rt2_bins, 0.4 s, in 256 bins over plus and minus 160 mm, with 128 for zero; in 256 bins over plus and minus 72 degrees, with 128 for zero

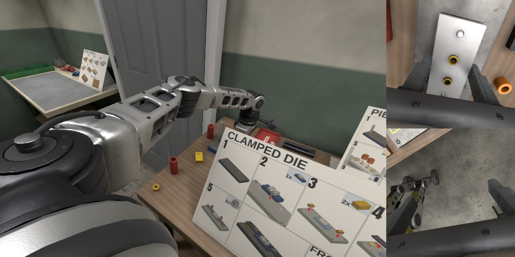R 306 -460 369, 0 0 -100, 0 -100 0, 110. L 577 354 59, 0 0 -100, -98 -21 0, 56. Base. Head 52 36. Camera 95 70 522, 50 64 -58, 79 -62 0

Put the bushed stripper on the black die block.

0 128 128 128 128 128 128 0 127 128 124 128 128 128 87 128 128 128 128 128
